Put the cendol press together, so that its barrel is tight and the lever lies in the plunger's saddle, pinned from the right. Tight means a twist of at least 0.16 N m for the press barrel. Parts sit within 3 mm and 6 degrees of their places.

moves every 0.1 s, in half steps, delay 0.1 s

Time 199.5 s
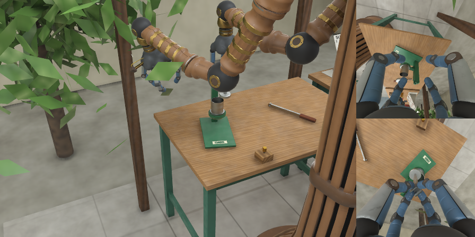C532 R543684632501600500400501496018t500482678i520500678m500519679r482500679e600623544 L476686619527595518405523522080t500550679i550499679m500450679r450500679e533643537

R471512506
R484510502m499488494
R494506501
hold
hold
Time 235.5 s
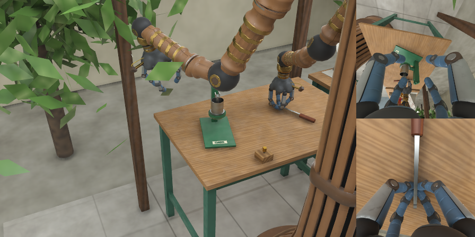C532 R628765687500600500400500497012t500483678i515502678m502514677r485497677e636644595 L476686619527595518405523522080t500550679i550499679m500450679r450500679e533643537

R502488498t501511494i487490492m494487493r510510494
R500488498t501512493i485489491m493485491r512510493
R500490498t501513492i483489490m493483490r514510492
R502494498498500500500t501513492
Rt501513492
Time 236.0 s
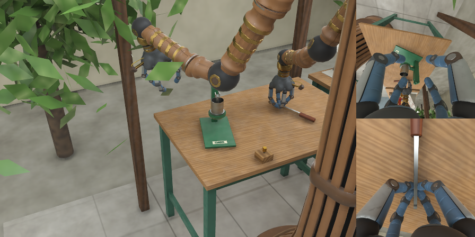C532 R628762687500600501400500497012t500483678i515502678m502514677r485497676e636644594 L476686619527595518405523522080t500550679i550499679m500450679r450500679e533643537

R502496498t501513492i484488489r513511492
hold
hold
Rt501513492m492484490r513512492
hold
hold
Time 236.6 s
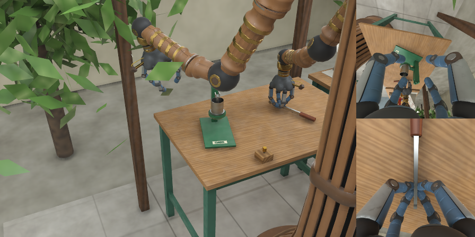C532 R628762687500600500400500497011t500483677i515501677m502514677r485497676e636644594 L476686619527595518405523522080t500550679i550499679m500450679r450500679e533643537

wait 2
R502494498t501513493m491484491r513513493
R502490498
R502486496t501513492r513513492
R502484496t501514492m490484490
R502482498
R502482498
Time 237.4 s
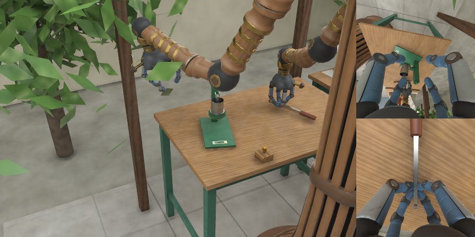C532 R628760687500600500400500497011t500483678i515502677m502514678r485498677e636644593 L476686619527595518405523522080t500550679i550499679m500450679r450500679e533643537

R502486498
R502490498
Rt501513492m489484490
Rt501514492
Rt501514492
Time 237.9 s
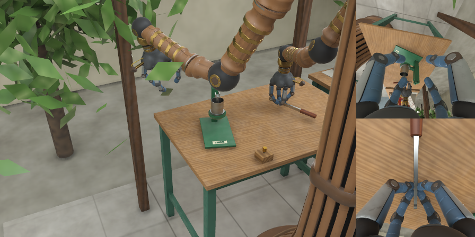C532 R628757687500600500400500497011t500483678i515502677m502514677r485498677e637645591 L476686619527595518405523522080t500550679i550499679m500450679r450500679e533643537

Rt501514492
Rt501514491
Rt501514491
Rt501514491
Rt501514492m488484490
Rt501514492
Rt501514492
Rt501514491i484488490
Rt502514491
Rt502514491
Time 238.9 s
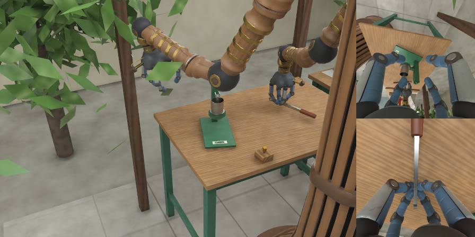C532 R628757687500600500400500497011t500483677i515502677m502514678r485498677e637645591 L476686619527595518405523522080t500550679i550499679m500450679r450500679e533643537

Rt502514491
Rt502514491
Rt502514491
Rt502514491
Rt502514491
Rt502514491
Rt502514491
R502494496t502514491
R501488496500502500500t502514491
R498478498t502514491e486498496
R496466498500504500500t502514491
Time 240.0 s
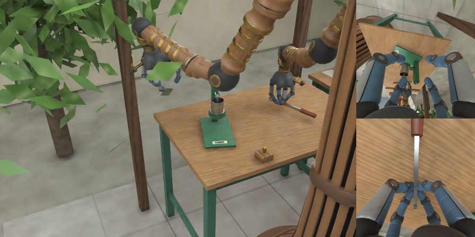C532 R628756686499600500400499497011t500483677i515502677m502514678r485498677e637645591 L476686619527595518405523522080t500550679i550499679m500450679r450500679e533643537

R495456495t502514491
R497448494500504500500t502514491
R495444493498506500500t502514491
R495444493498506500500t502514491e483494492
R495444495498506500500t502514491
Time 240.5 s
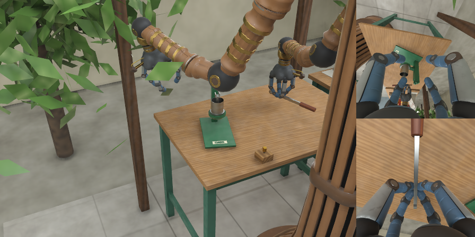C532 R626744686499600501400499501011t500483677i515502677m502514678r485498677e636646585 L476686619527595518405523522080t500550679i550499679m500450679r450500679e533643537

R493444493498506500500t502514491
R491446493500506498500t502514492
R489448493500508498500t502514492e479490493
R483452490498508500500t502514492
R475456487498510500500t502515491
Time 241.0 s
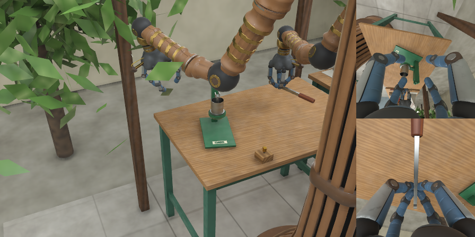C532 R623729684500600501400500508011t500483677i515502677m502514678r485498677e633646580 L476686619527595518405523522080t500550679i550499679m500450679r450500679e533643537

R470462484498512500500t502514491
R464464481498512500500t502515491
R462466481498512500500t502514491e467486490
R462466479498514500500t502514491
R462466479500514500500t502514491
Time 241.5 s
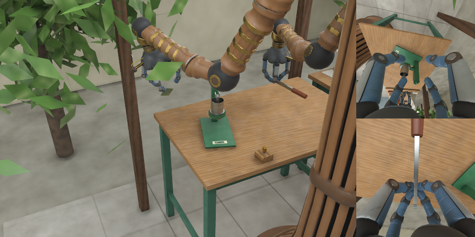C532 R614719680499600501402499519011t500483677i515502677m502514678r485498677e627643576 L476686619527595518405523522080t500550679i550499679m500450679r450500679e533643537

R460468481500512500500t502514491e465482490
R460468481498512500500t502514491
R460466479498514500500t502514491
R462468479498514498500t502514492
R460468479498514500500t502514492
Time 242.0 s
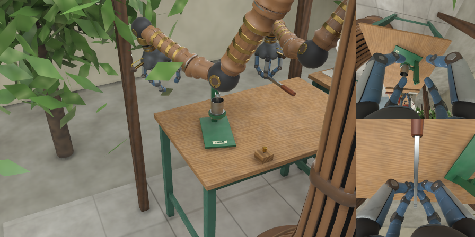C532 R603711676499600501405499530011t500484677i515502677m502514678r485498677e619640571 L476686619527595518405523522080t500550679i550499679m500450679r450500679e533643537

R462468481500514500500t502514492e465478492
R462468481500512500500t502514491
R460470479498512500500t502514491
R460472479498512500500t502514491
R458478479500512500500t502514491
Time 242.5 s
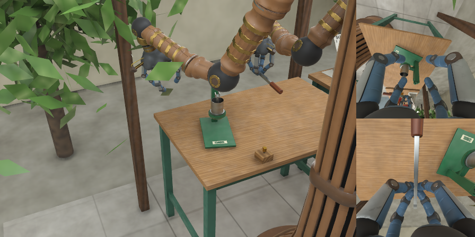C532 R590702670500600501410500544011t500484677i515502677m502514678r485498677e612635567 L476686619527595518405523522080t500550679i550499679m500450679r450500679e533643537

R457484476500510500500t502514491e471478488
R455490474498508500500t502514492
R455494476498508500500t502514492
R453496476500508500500t502514492
R453498474500506500500t502514491
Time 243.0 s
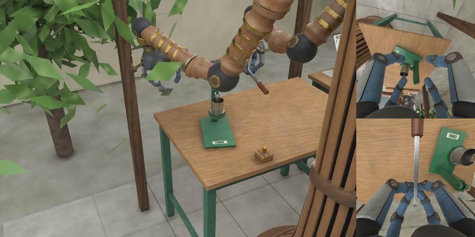C532 R577699664500600501415500552011t500484677i515502677m502514678r485498677e605630563 L476686619527595518405523522080t500550679i550499679m500450679r450500679e533643537

R453496474500506502500t502514491e477478491
R453496474498508502500t502514491
R453496476498508500500t502514491m488483490
R453498476500508500500t502514491
R453498474500508502500t502514492
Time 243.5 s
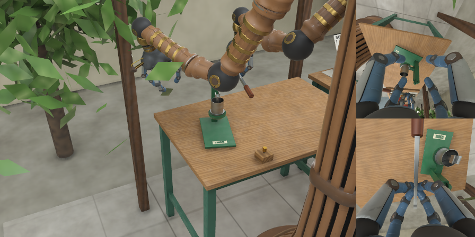C532 R563698657500600500419500559011t500484677i515502677m502514678r485498677e600626559 L476686619527595518405523522080t500550679i550499679m500450679r450500679e533643537

R453498474500506502500t502514492e478478495
R455496476500506500500t502514492
R453496474500506500500t502514491
R455500474500506500500t502514491
R459506477500506502500t502514491
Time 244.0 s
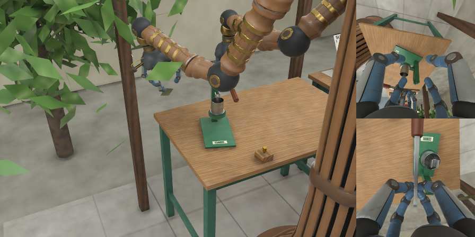C532 R548699650500600501423500564011t500484677i515502677m502514678r485498677e596621557 L476686619527595518405523522080t500550679i550499679m500450679r450500679e533643537

R462508479500504502500t502514491
R464510481t502514491m488483489e483484510
R473510487t502514491
R485506492t502514491
R494502497t502514492
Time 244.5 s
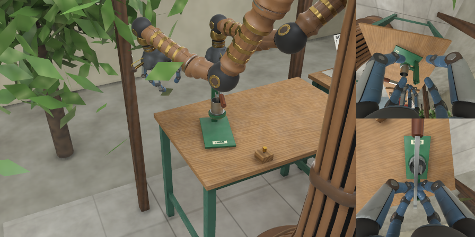C532 R537702645500600501425500566011t500484677i515502677m502514678r485498677e593618557 L476686619527595518405523522080t500550679i550499679m500450679r450500679e533643537

Rt502514492
Rt502514492
Rt502514491
Rt502514491
Rt502514491
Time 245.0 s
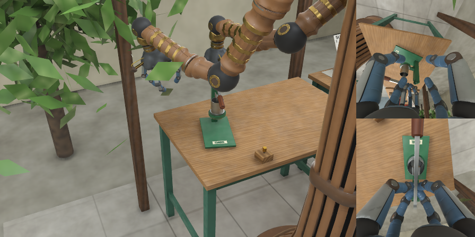C532 R536703645500600501425499566011t500484677i515502677m502514678r485498677e593618557 L476686619527595518405523522080t500550679i550499679m500450679r450500679e533643537

Rt502514492
R502498498496500499500t502514492
R502500498t502514491
R502502500496500499500t502514491
R502502498494500501500t502514491
R502500498494500501500t502514491
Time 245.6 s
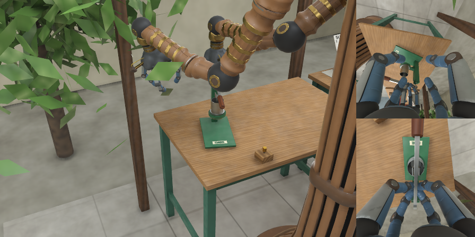C532 R536704645500600499425501566011t500484677i515502677m502514678r485498677e592617559 L476686619527595518405523522080t500550679i550499679m500450679r450500679e533643537

R504500501496498499500t502514492
R504502501t502514492
R504502499t502514491
R502502498t502514491
R502504498t502514491
